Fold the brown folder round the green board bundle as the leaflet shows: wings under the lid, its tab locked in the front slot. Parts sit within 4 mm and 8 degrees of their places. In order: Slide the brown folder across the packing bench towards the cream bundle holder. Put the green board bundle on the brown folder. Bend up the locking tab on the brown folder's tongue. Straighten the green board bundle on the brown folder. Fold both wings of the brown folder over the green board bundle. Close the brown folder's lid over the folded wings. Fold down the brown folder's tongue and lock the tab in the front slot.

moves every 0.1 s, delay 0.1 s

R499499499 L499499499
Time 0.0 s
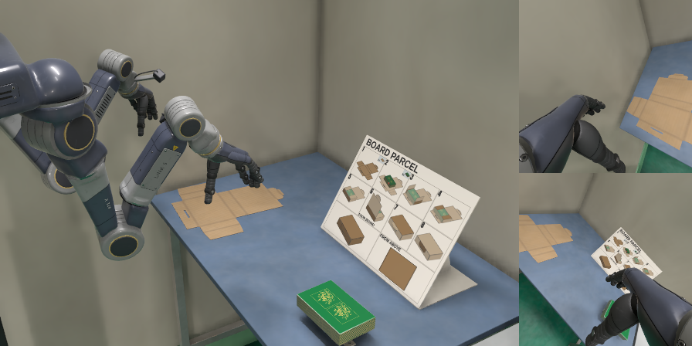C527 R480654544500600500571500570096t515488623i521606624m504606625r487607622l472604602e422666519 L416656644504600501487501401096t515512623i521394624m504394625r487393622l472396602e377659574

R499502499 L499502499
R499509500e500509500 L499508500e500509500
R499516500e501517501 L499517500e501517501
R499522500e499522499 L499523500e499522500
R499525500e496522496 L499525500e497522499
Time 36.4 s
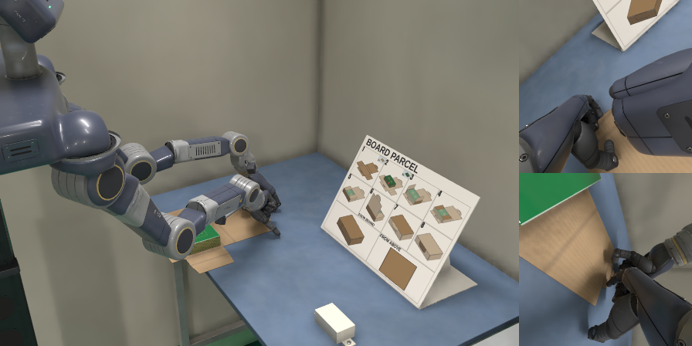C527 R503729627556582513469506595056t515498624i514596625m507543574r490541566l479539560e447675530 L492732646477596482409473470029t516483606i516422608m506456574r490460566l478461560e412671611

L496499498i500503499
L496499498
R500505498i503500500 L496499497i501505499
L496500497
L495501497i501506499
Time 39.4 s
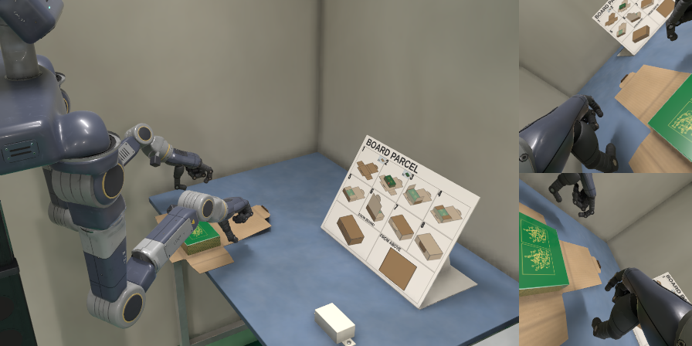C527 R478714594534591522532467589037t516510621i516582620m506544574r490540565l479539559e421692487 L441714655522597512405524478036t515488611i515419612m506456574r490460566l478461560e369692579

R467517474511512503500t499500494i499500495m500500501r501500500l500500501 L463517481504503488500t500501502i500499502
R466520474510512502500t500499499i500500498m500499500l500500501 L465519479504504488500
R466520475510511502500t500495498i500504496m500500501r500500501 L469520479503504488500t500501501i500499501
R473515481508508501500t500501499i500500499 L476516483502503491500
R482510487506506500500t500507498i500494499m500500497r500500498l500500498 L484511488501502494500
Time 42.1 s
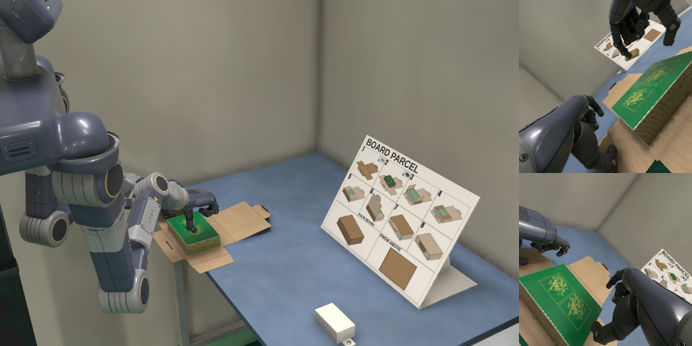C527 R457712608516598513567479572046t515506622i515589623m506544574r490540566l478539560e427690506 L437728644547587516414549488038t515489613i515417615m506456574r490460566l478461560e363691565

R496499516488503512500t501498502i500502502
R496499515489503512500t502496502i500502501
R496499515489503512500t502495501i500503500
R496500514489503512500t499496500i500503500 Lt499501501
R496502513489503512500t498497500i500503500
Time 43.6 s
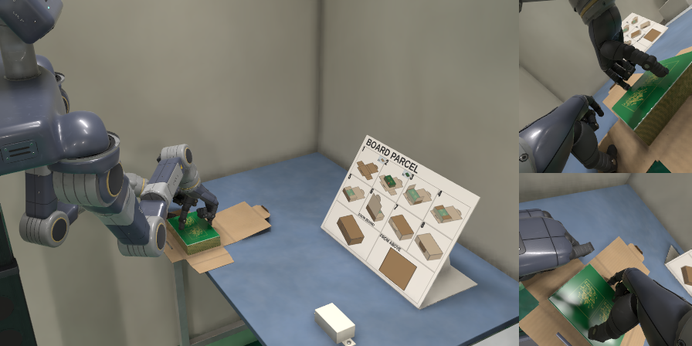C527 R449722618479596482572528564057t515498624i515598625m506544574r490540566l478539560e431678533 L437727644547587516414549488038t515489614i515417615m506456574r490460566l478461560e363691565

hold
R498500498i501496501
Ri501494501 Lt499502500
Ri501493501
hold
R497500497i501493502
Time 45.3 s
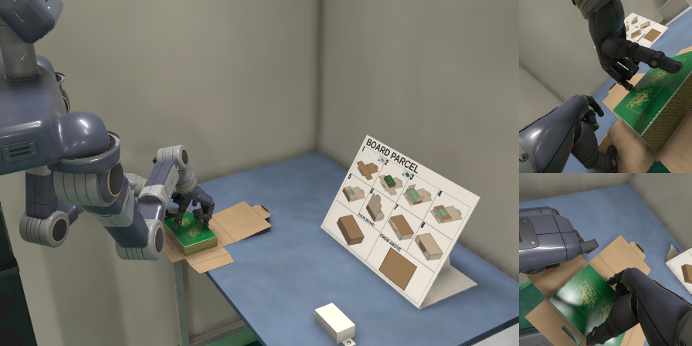C527 R446722616479596481572528564069t515489623i515601625m506544574r490540566l478539560e430679531 L437727644548587516414549488038t515490614i515417615m506456574r490460566l478461560e363691565

R500499499i500504499
hold
Ri500501500
hold
hold
hold
hold
hold
hold
hold
Lt500502500
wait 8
Lt499502500
hold
hold
hold
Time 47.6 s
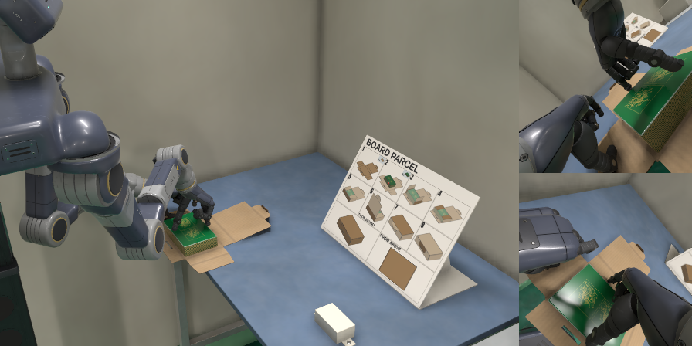C527 R446722616479596481572528564071t515488623i515605624m506544574r490540566l478539560e430679531 L437728644548587516414550488039t515490613i515417615m506456574r490460566l478461560e363691565

hold
hold
hold
hold
Lt500503500
hold
hold
hold
Lt500503500
hold
hold
Lt500504500
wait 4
Lt500504500
Lt500505500
hold
hold
hold
Lt500505500
hold
R499500498502502499500
R497501496504505496500 Lt500505500
R496502494505506494500
R495503494505506494500 Lt500506500
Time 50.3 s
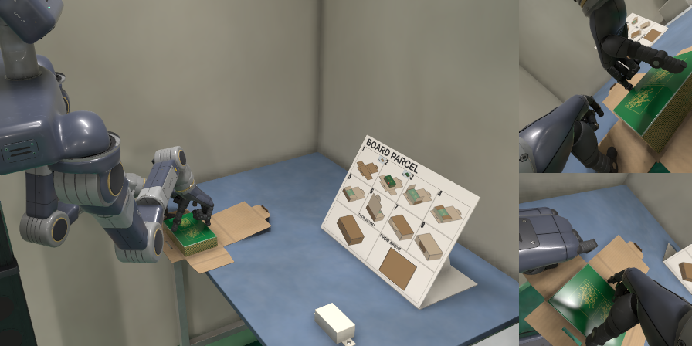C527 R446723616482597486576523561071t515488623i515605624m506544574r490540566l478539560e429681528 L437727644548586516414550488041t515493612i515417615m506456574r490460566l478461560e363691565

R495503495505507494500
R496503497505507494500
R497504498505507494500 Lt500505500
R497504498504507493500
R498505499504505494500
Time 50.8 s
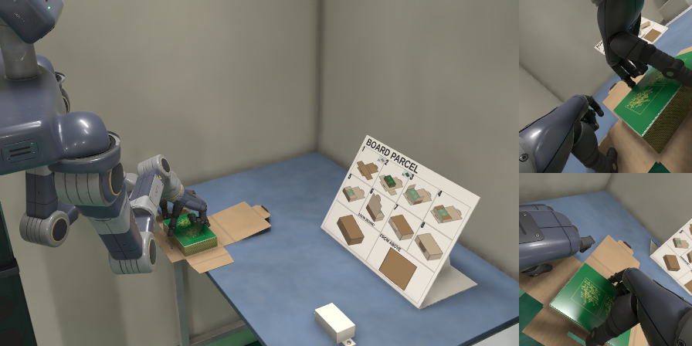C527 R444725615493600497585508552071t515488623i515606624m506544574r490540566l478539560e426684524 L437727644548587516414550488042t515494612i515417615m506456574r490460566l478461560e363691565

R501505500503502495500
R503504500t500502501i499497501
R504503500501500499500t500504501i499497501
R504502500t501506502i500497501
Rt501510503i500497501r500500499
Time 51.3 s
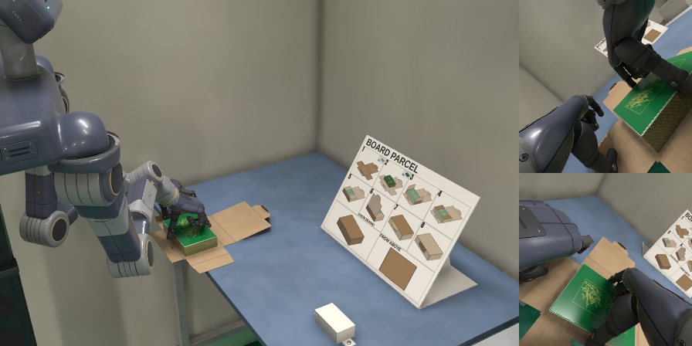C527 R445726616500600501587500550076t514482621i515604624m506544574r490540566l478539560e426684523 L437727644548586516414550488043t514494612i515417615m506456574r490460566l478461560e363691565

Rt501514505i501495502m500500497r500500497l501500498
Rt500515505i500496501
R503502500m500500497r500500497l501500497
Rm500500497 Lt501505500
Rr500501498l500501498
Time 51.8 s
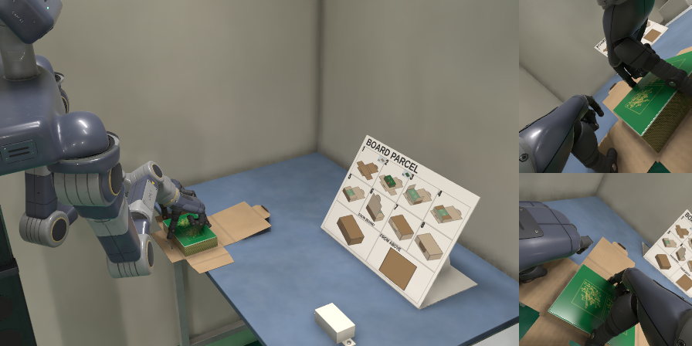C527 R445726616500600501587500550075t515483621i515603625m506544570r490540563l479539556e426684523 L437727644548586516414550488043t514494612i515417615m506456574r490460566l478461560e363691565

Rl500501499
Rt500515505
Lt501505500
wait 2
R502500499
R502498499
R502497499
R502496499
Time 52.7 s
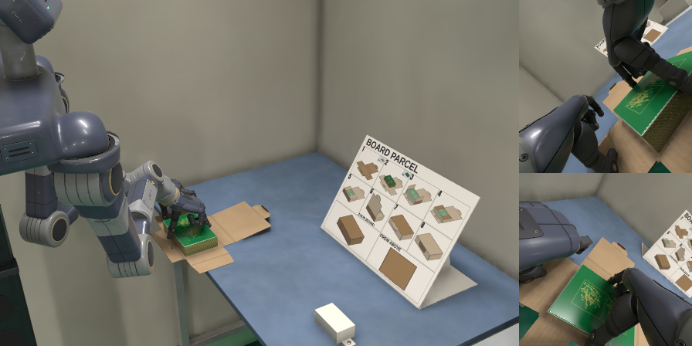C527 R445725616500600501587500550074t515484622i515602625m506544569r490541561l479540555e426684523 L437727644548587516414550488043t515495611i515417615m506456574r490460566l478461560e363691565

hold
R502497500 Lt500504500
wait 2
R501498500500500500500
hold
R502498500
Rt500514504 Lt499504500
R503498501t500515504i500496501
R504498501t500517504i500495501m500500499r500500499l500500499
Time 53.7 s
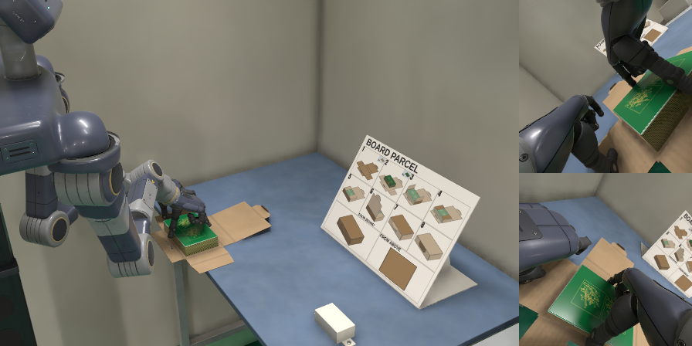C527 R446725616500600500587500550072t515485622i515602625m506544569r490541561l479540555e426684524 L437727644548587516414550488043t515495611i515417615m506456574r490460566l478461560e363691565

R504498501
R503498501t500517504i500493502m500500498r499501498
Rt500517504i500492502l500501499
Rt500518504i500491502m500501498r500501498l500501498
Rt500516504i500494502m500500497r500501498
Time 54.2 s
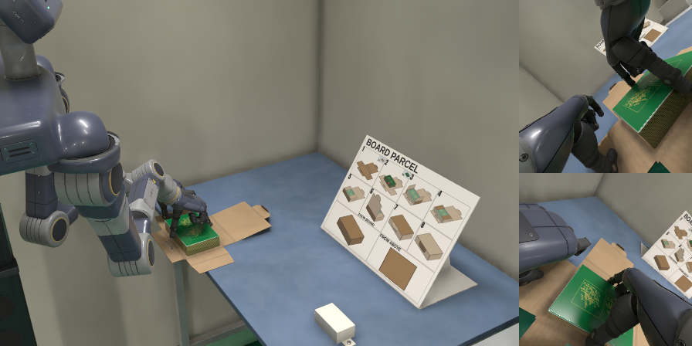C527 R446725616500600500587500550071t515486622i515602625m506544567r490542559l478541554e426684524 L437727644548587516414550488043t514495611i515417615m506456574r490460566l478461560e363691565

Rt500511503i500496501m500500498
R501498500t500504501i500499500m500500501r500500501l500500501
R500498499t500499500i500501500m500500502
R499496499t500499499i500503499
R498493497t500501501i500501500 L498501499t500504500
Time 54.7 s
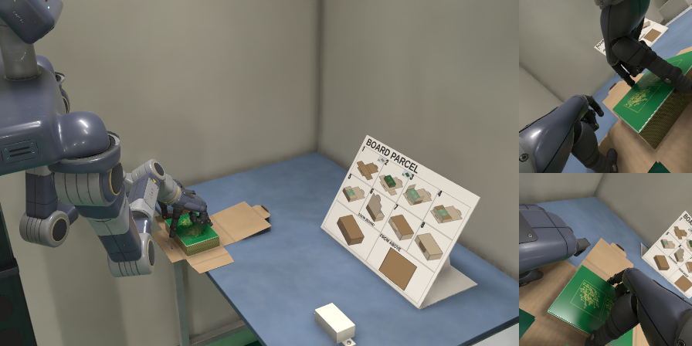C527 R446724616500600500587500550073t515484622i515602625m506544567r490542559l478541554e426684524 L437727644548587516414549488044t514495611i515417615m506456574r490460566l478461560e363691565

R499481492501498498500t500501500i500502499 L496495498
R502472485502496496500t500512503i500496501m500500508r500498507l501498506 L494489498
R506478476503493493500t500508503i500495501 L490490496t500497501
R508489469505490490500t500511502i500493501 L486495495t501493502
R509496466506490488500t500509500i500495500m500500501 L484498494t501493502
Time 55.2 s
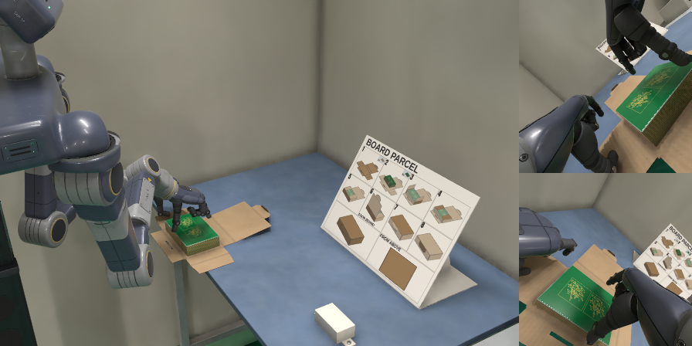C527 R449715607510599506581488558061t515494624i516597626m506544574r490540566l479539560e426689512 L433724643548587515414550488043t515494613i515417615m506456574r490460566l478461560e363690563

R507499468507490488500t500509500i500496500 L484499494
R505502471508491489500i500496500 L484499494t500498501
R502505474508492489500t500503497i500496500 L484500494
R501509476509492489500t500502497i500496498 L485500493
R501513476509492489500t500505493i500496496 L486501493
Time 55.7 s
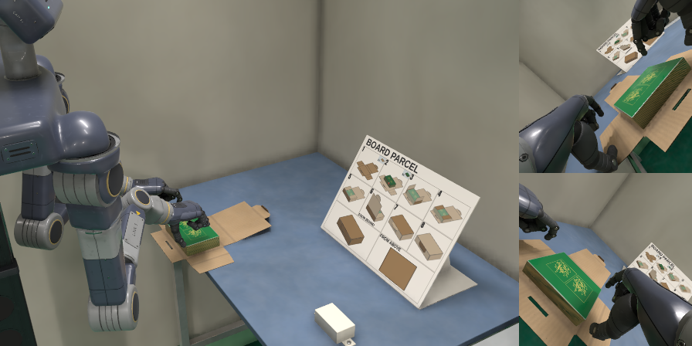C527 R451716592529593523564463567046t515505623i516589625m506544574r490540566l479539560e422692484 L424724640548586516414550488038t515490614i515417615m506456574r490460566l478461560e362689558

R503521475508493491500t499504493i499496492 L489507494
R505527476507494493500i499496492 L493512495e504498497
R504527483504497496500t500502498i500499500 L496511497
R503522492t501507497i501495500m500500498r500500498l500500498 L498508499
R504512499t499501498i500499497m500500501r500501500l500500499 L502504501
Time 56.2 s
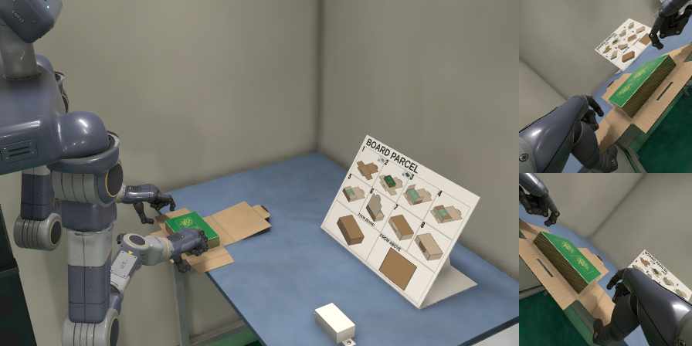C527 R453728582537586534554450568036t515512616i515583619m506544574r490540566l479539559e418689468 L421729638548586516414550488038t515490614i515417615m506456574r490460566l478461560e363688557

R505503503t500498499m500500501r500500501l500500501 L506501504
R507500504m500500501r500500501l500500501 L508500505
R508500504 L508500504
R507499504 L508499504500501500500
R506499504 L507499504
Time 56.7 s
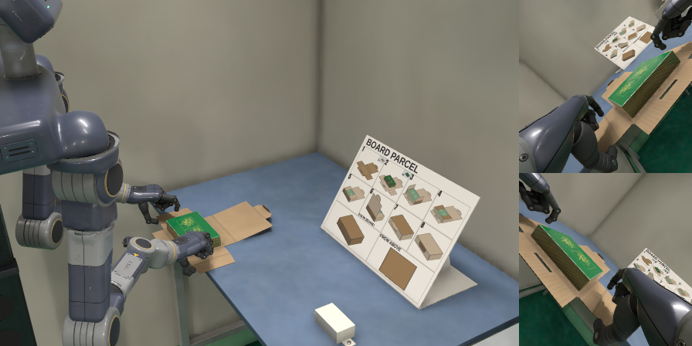C527 R457729585537586534554450568039t516509615i515583615m506544575r490540566l478539560e418690471 L425729641548587515414550488039t515490614i515417615m506456574r490460566l478461560e363689560

R504500502t499501499 L505500503
R502499500 L501500501
R499498494t499502499 L494498501
R498497488 L489497502
R498498490t500501500e502498492 L491497502
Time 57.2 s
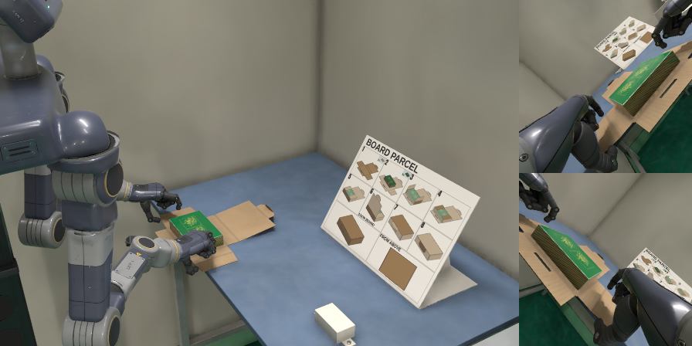C527 R458729583537586534554450568037t515511613i515583615m506544575r490540566l478539560e417689469 L424729642548587515414550489039t515490614i515417615m506456574r490460566l478461560e364689561

hold
Rt500499500
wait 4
R499500500
hold
hold
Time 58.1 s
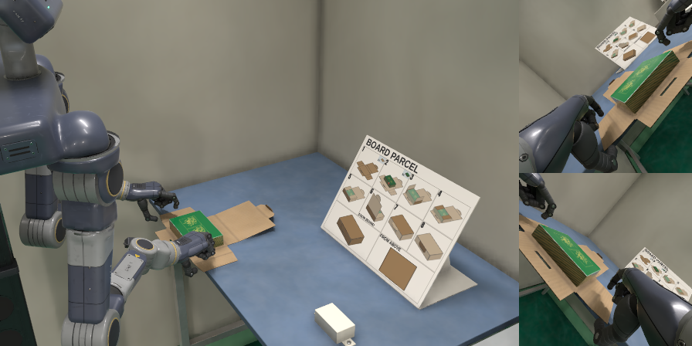C527 R457729582537586534554450568038t515510613i515583615m506544575r490540566l478539560e418689468 L423729643548587515414550489039t515490614i515417615m506456574r490460566l478461560e364690561

hold
R501505500500501499500 L502506500
R504510501 L505511502500500499500
R508508506500501499500 L510508504
R511502510 L513502505
R508495507501500501500 L509494503500501500500
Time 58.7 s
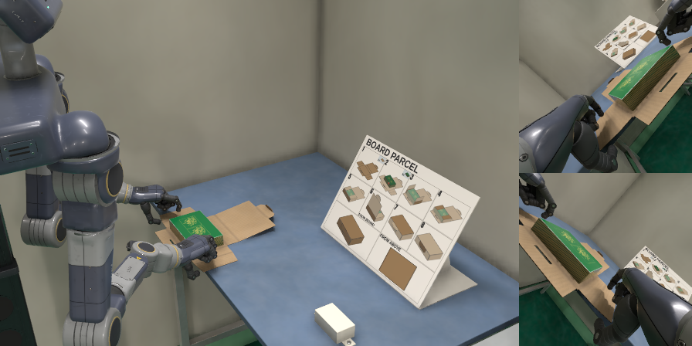C527 R460732584539586533554450567038t515510613i515583615m506544575r490540566l478539560e419690472 L426732644549586515414550489039t515490614i515417615m506456574r490460566l478461560e365690564

R504488502501499502500 L504487501499501500500
R502484501502498502500 L502484500497501500500
R501483502502498502500t500500501 L504483500496502499500
R501482505503497503500 L506482498496503499500
R501480509504497505500 L508480496495504499500
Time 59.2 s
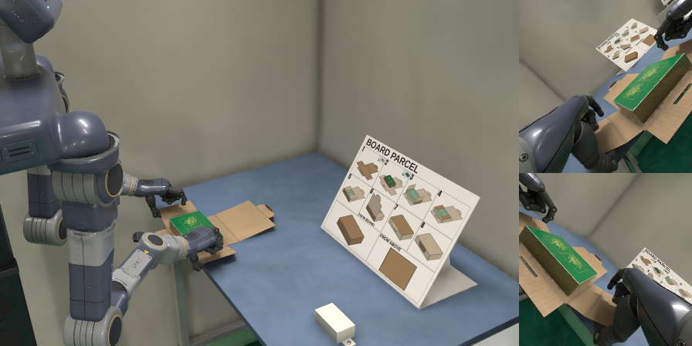C527 R462725586535586537554450567039t515509614i515583615m506544575r490540566l478539560e418690472 L430725645549587509414550489039t515490614i515417615m506456574r490460566l478461560e365691567

R500480513503497505500 L512480493493504500500
R498481516501497505500t501502500 L515481491492504500500
R494483517501497506500 L517484489492504501500t500499499
R491487517502497506500 L519487489492504501500
R490492515502497506500 L519492490493504501500
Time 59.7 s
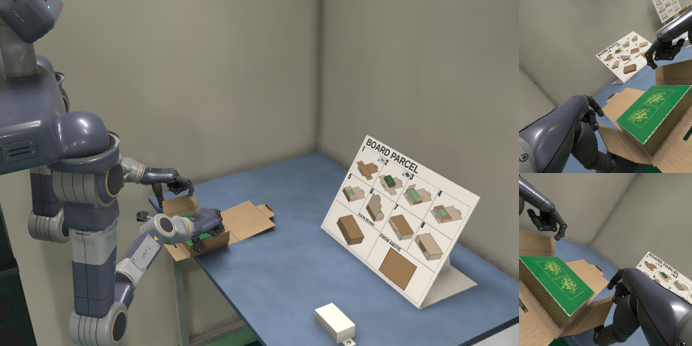C527 R461715595523587543555452568038t515510615i515583615m506544575r490540566l478539560e420691479 L437715640548587494413547489038t515490614i515417615m506456574r490460566l478461560e367692572

R490496512501497506500 L517496492494504501500
R491500512501497505500 L517500492494503501500
R491503512501498504500t500501499 L517503491494502501500
R491505511500499504500 L516504492495502501500t500500501
R492506509500499503500 L514506494497502501500
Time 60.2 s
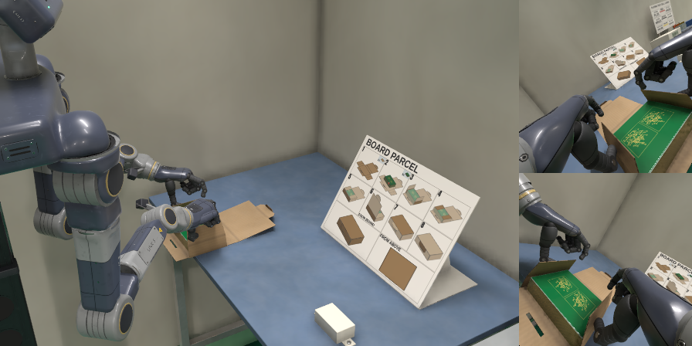C527 R456715603513588545557456570037t514511614i515583615m506544575r490540566l478539560e421692485 L447715634545587480411544488038t514489613i515417615m506456574r490460566l478461560e368692577

R494509507499499502500t502500500 L511509496498501502500
R496510504498499501500t502498502i500501502 L509511498499500502500
R496505503496496496500t502497503 L508507501500499501500
R495499502495492490500t502495504i500502503 L507502503501498500500t501500500
R494497502494490487500t502495504 L507500505
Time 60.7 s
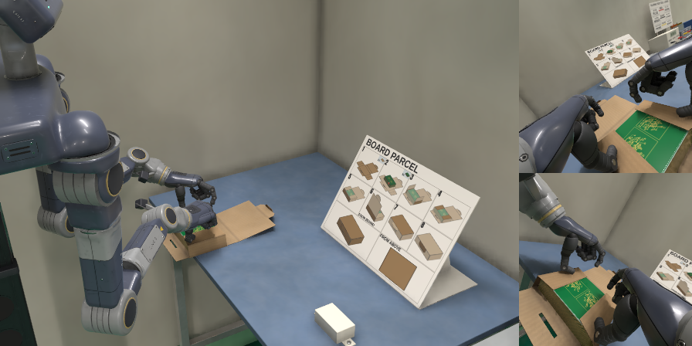C527 R453718606512590541552459575038t515511616i515585617m506544575r490540566l478539560e422692488 L453719634542588478409540488038t515489614i515417615m506456574r490460566l478461560e369692579

R493497502494489487500t501495504i500502504 L507500504500498499500
R493497502495489487500 L507500504
R493497502495490486500t499497502i500502504 L507500504500499500500t499500500
R493498502495490486500t500497503 L505500503
R493499502495490486500t500498502i500502503
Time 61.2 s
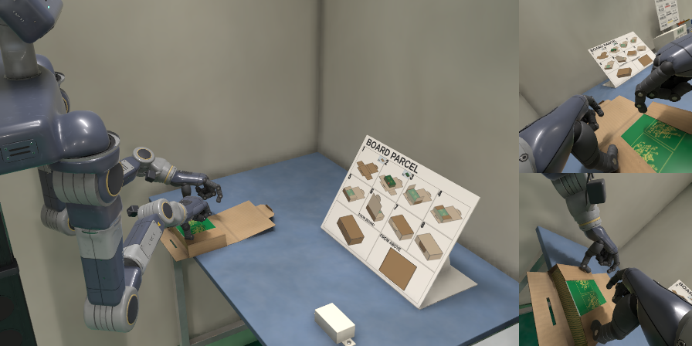C527 R450717608528590534524459588044t516507621i515589623m506544575r490540566l478539560e423692490 L457719636543588479410541486038t516489614i515417615m506456574r490460566l478461560e371692582

R492499501496490486500t495499502i500502502 Lt498501500
R492500501496490486500t497498502i501503502 Lt498501501
R492501502497490486500t499496501i501503501
R491501503498490486500t503496500i500502500
R490502502499490486500t504492500i500504500 Lt498501500
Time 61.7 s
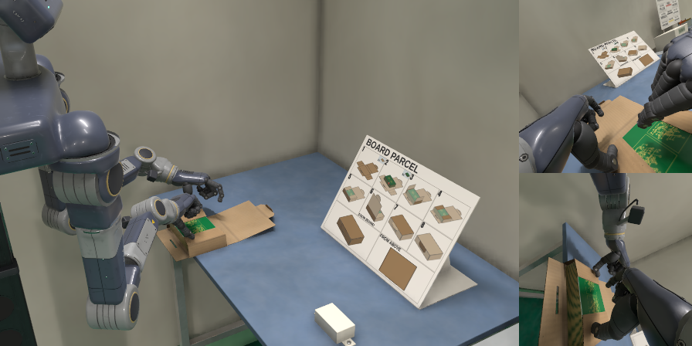C527 R447716609544583534496464593049t514504624i515593626m506544575r490540566l478539560e423692490 L457719636543588479410541485038t516489614i515417615m506456574r490460566l478461560e371692582

R490502502499489486500t505494500i500503500
R491503501499490486500t505491500i500505500
R491504501499490486500t504495500i500501500
R491505501499491486500t504492500i500504500 Lt498502500
R492505500499492485500
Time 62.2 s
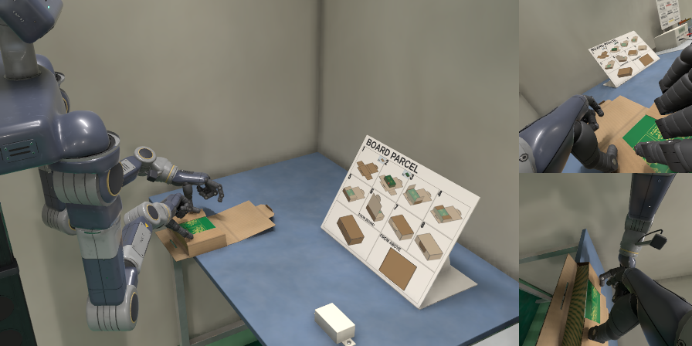C527 R442717611558570541469472591060t515496624i515598625m506544575r490540566l478539560e423692489 L457719636543588479410541485038t515489614i515417615m506456574r490460566l478461560e371692582

R493506499498493484500t504495499 Lt498502500
R493507499497495484500
R494508499496496484500
R495509499496496485500t503499500 L499500499
R496507498497498488500t503500500
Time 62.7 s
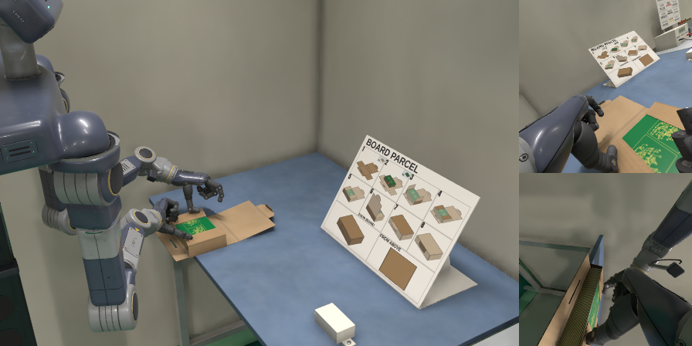C527 R439720612573553544453491588066t516491623i515601625m506544575r490540566l478539560e423692490 L457719636543588479410541485038t515490614i515417615m506456574r490460566l478461560e371692582

R497505498498499492500t503501501 L500499500
R499503499499499496500t504502501 L501491506502500499500
L503483513505501499500
Rt504502500 L512487522508502499500t501500500
Rt504502500 L521496529510503499500t501499500
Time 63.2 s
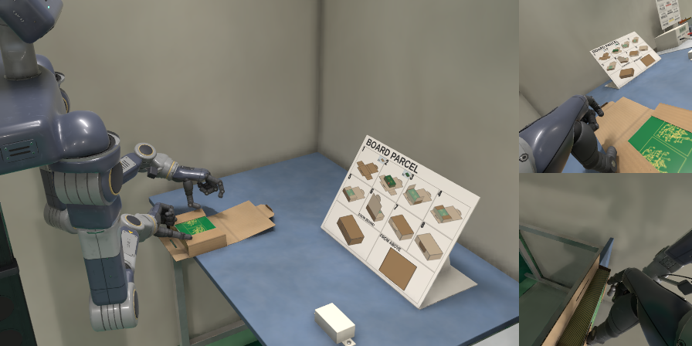C527 R438722612577546544450500587065t515492624i515601625m506544575r490540566l478539560e423692490 L458715641544588483410542488040t514491614i515417615m506456574r490460566l478461560e374692587

Rt504502500 L527501532511503499500t501499500
Rt504502501 L528504532510502499500
Rt504503501 L528507530507502499500
Rt504504501 L529510528505502499500
L531516522503502499500
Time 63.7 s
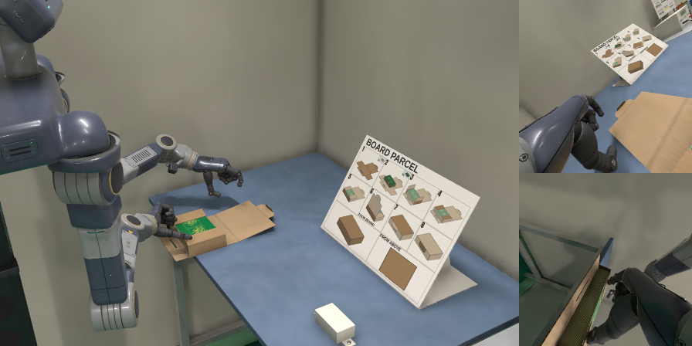C527 R438722612577546544450500587064t515493624i515601625m506544575r490540566l478539560e423692490 L474717658545589495411545500039t515490614i515417615m506456574r490460566l478461560e386687604

L531522514501502500500
Ri501500500 L525520507500502500500
L516514502
L507507500
L502502499
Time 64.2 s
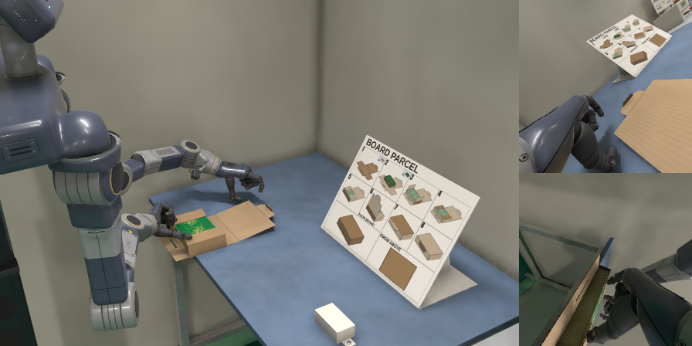C527 R438722612577546544451500587063t515494624i515601625m506544575r490540566l478539560e423692490 L488727664545589494411545504039t515490614i515417615m506456574r490460566l478461560e395680612

hold
hold
L505500493501505499500t500500501i500499501
Rt503502500 L510501487501510498500t500501502i500499502
L511499485500512498500
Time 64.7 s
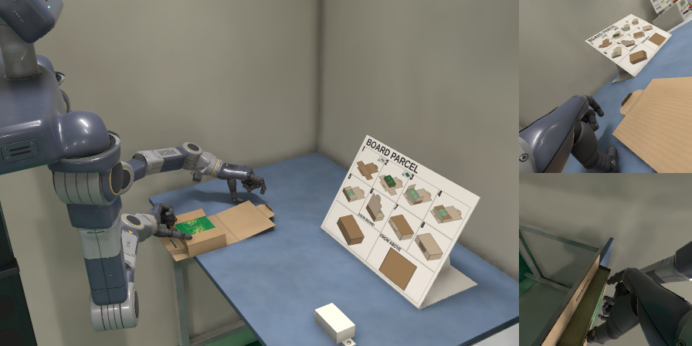C527 R438722612577546544451500587063t515494624i515601625m506544575r490540566l478539560e423692490 L489728662546589492412546509039t514490615i515416616m506456574r490460566l478461560e397678614

L508494484500513498500t501503504i500498504
L501480486500510497500t501502503i500498503
L493466489499506498500t501502503i500497504
L488466491499503499500t500502503
L487472491t500501503i500498504
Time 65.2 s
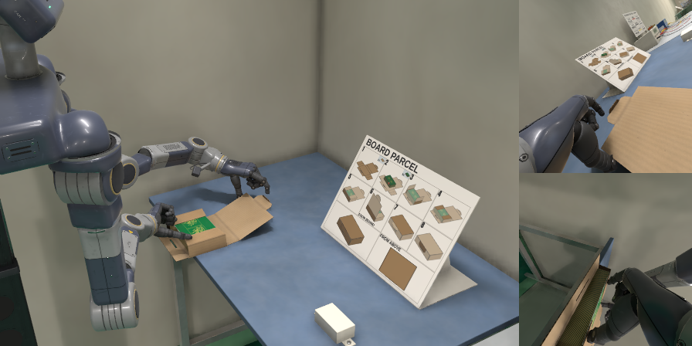C527 R438722612577546544451500587063t515494624i515601625m506544575r490540566l478539560e423692490 L490717655547587484417550523045t515494619i515412621m506456574r490460566l478461560e396679614

L487475491t502501504
L486475490t502500503i500498503
L478473484t501498502e482512487
L468471476
R500500497t504498499i502504498 L461476472t503496501
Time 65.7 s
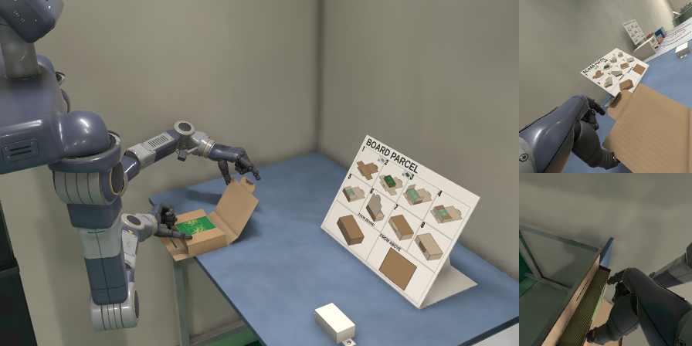C527 R439722612577546544451500587063t515494624i515601625m506544575r490540566l478539560e423692490 L479703649547587484417550524050t513497624i515409626m506456574r490460566l478461560e386686606

R500500496500500501500 L458485470t505497501
R501501497t504499500 L459496470
R500501498i501500500 L463505472t504498500
R497500496i500497501 L469511476499498500500t504498500
R492499493501500501500i501495502 L474513481500496501500t503501500i500499500
